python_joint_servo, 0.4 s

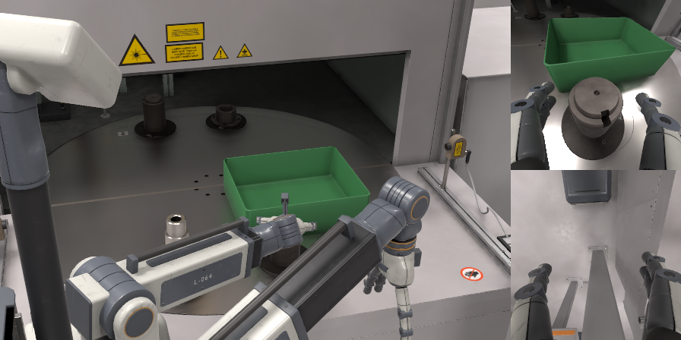R joints -26 110 162 0 -110 -64, 545 66 255, 0 0 -100, 0 100 0, 126, tips 0 -75 146, 12 74 147, -12 74 147. L joints 27 83 15 -54 -48 161, 500 568 122, 27 82 -51, 95 -30 1, 119, tips 0 69 146, 12 -67 147, -12 -68 147. Torso joints 692. Camera 55 -813 1113, 22 84 -50, 97 -25 1
right.servo_j([-0.447, 1.918, 0.162, -0.003, -1.918, -1.124])
right.gripper.move(0.126)
right.move_thumb(0.000, -0.075, 0.146)
right.move_index(0.012, 0.074, 0.147)
right.move_middle(-0.012, 0.074, 0.147)
left.servo_j([0.475, 1.447, 0.015, -0.950, -0.839, 2.807])
left.gripper.move(0.119)
left.move_thumb(0.000, 0.069, 0.146)
left.move_index(0.012, -0.067, 0.147)
left.move_middle(-0.012, -0.068, 0.147)
torso.move(0.692)

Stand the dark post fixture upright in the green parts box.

left.servo_j([0.470, 1.400, 0.020, -0.997, -0.820, 2.861])
left.gripper.move(0.110)
left.move_thumb(0.000, 0.064, 0.146)
left.move_index(0.012, -0.061, 0.147)
left.move_middle(-0.012, -0.063, 0.147)
